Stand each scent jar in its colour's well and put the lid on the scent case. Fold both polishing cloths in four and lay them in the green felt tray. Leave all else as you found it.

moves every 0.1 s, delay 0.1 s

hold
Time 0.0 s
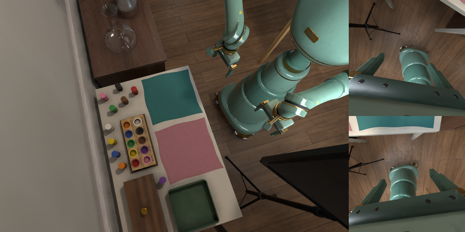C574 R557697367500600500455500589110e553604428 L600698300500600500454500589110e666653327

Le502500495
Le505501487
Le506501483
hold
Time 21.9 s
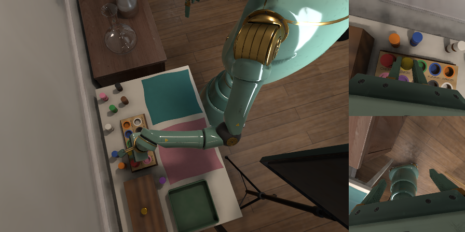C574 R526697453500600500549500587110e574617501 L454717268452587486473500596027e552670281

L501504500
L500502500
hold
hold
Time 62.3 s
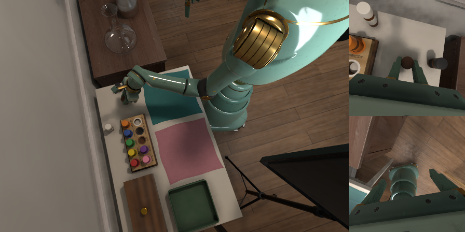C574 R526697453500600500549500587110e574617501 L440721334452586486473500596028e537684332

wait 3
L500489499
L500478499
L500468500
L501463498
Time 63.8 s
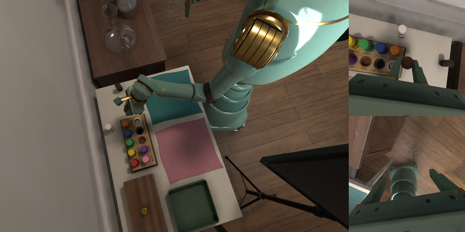C574 R526697453500600500549500587110e574617501 L451704310452586487473500596028e544686325

L519500461e514500479
L519500461e514499479
L519500461e514498479
L517502464
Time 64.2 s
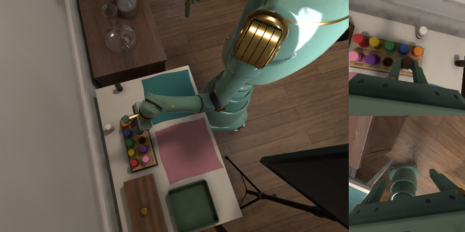C574 R526697453500600500549500587110e574617501 L460704292452586487473500596028e551686316

L512511475
L507519487
L503520495
L501517499
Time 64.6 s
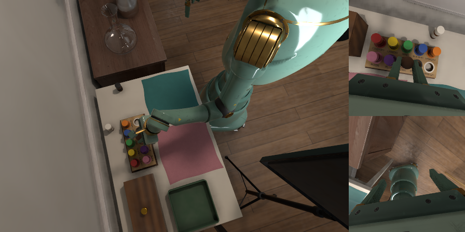C574 R526697453500600500549500587110e574617501 L464710283452587487473500596028e556685312

L501510500
hold
hold
hold
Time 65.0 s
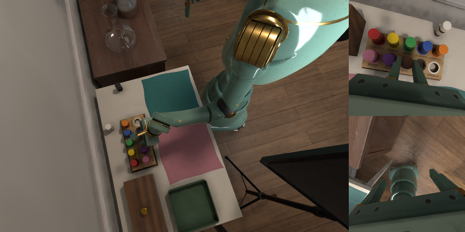C574 R526697453500600500549500587110e574617501 L464713283452586486473500596028e557685312

hold
L499501500
L499503501
L499504501
L500506500
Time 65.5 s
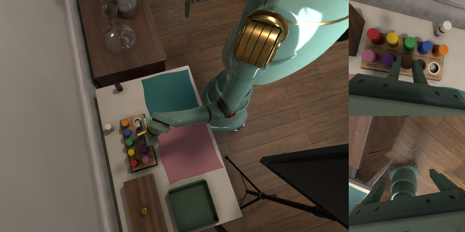C574 R526697453500600500549500587110e574617501 L464715283452586486473500596028e557685312

L501507500
L501507500
L500506500
L500505500
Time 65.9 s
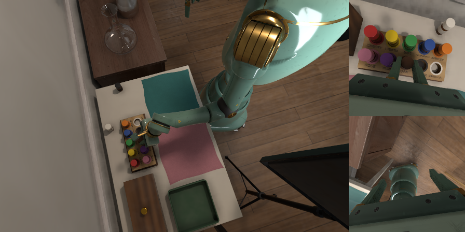C574 R526697453500600500549500587110e574617501 L464718283452586487473500596028e558685312

hold
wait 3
L500500500500500500514
L500500500500500500508
hold
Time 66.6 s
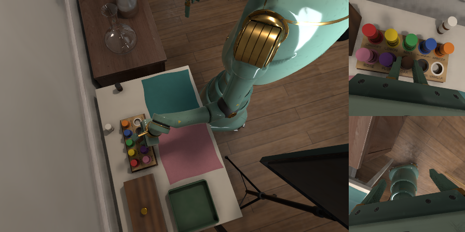C574 R526697453500600500549500587110e574617501 L464719283452587486473500596028e558685312

hold
hold
hold
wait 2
L501488500
